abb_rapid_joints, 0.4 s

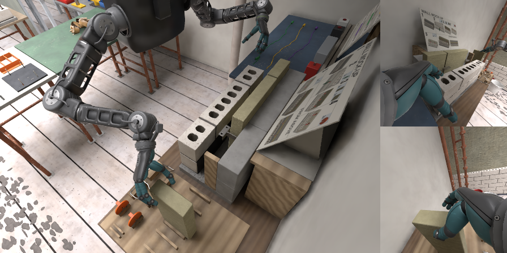R joints 26 61 -31 107 12 -72 133, 627 -453 1034, 73 13 -67, 17 -99 0, 67, tips 15 6 124, 21 89 125, 4 88 126, -13 89 122. L joints -29 34 45 122 103 -86 -5, 323 370 1040, -14 -70 -70, -96 27 -9, 96, tips 15 12 123, 21 -106 124, 4 -106 125, -13 -107 122. Torso joints 400. Base. Camera 905 -542 1672, -50 39 -78, 67 74 -6
T_ROB_R: MoveAbsJ [25.8,61.4,-30.8,107.0,11.6,-72.5,133.0], vmax, fine, tool0;
T_ROB_R: g_MoveTo 66.9;
T_ROB_R: Set_thumb [15.0,6.4,124.1];
T_ROB_R: Set_index [21.2,88.6,125.4];
T_ROB_R: Set_middle [4.5,88.0,125.6];
T_ROB_R: Set_ring [-12.9,88.6,121.7];
T_ROB_L: MoveAbsJ [-29.1,34.4,45.4,121.8,102.9,-85.6,-5.0], vmax, fine, tool0;
T_ROB_L: g_MoveTo 96.0;
T_ROB_L: Set_thumb [15.1,12.0,123.1];
T_ROB_L: Set_index [21.1,-105.7,124.2];
T_ROB_L: Set_middle [4.0,-106.2,125.3];
T_ROB_L: Set_ring [-12.5,-106.9,121.5];
Set_torso [399.7];
Set_base [0.0,0.0,0.0];

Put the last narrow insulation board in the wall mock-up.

T_ROB_R: MoveAbsJ [28.3,56.5,-32.7,101.2,8.6,-70.7,131.3], vmax, fine, tool0;
T_ROB_R: g_MoveTo 63.7;
T_ROB_R: Set_thumb [15.0,7.2,124.2];
T_ROB_R: Set_index [21.2,85.9,125.4];
T_ROB_R: Set_middle [4.5,86.4,125.3];
T_ROB_R: Set_ring [-12.9,87.4,121.7];
T_ROB_L: Set_thumb [15.0,12.0,123.1];
T_ROB_L: Set_index [21.1,-105.6,124.2];
Set_base [0.0,-0.1,0.0];
